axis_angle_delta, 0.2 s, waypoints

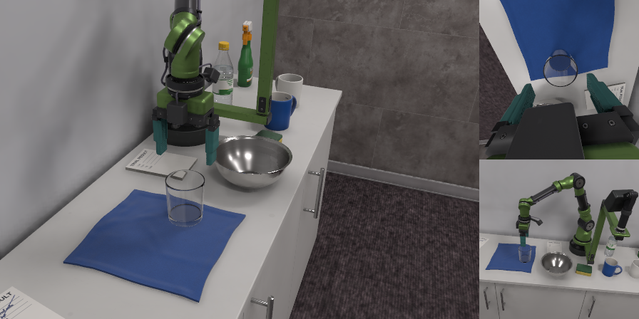R 374 176 891, 0 0 -100, 0 -100 0, 94. Camera 1123 525 1332, -83 -27 -48, -33 94 4

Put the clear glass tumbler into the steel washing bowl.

position: -0.1 -0.2 -2.2; rotation: -0.27 -0.77 -0.58 0.1
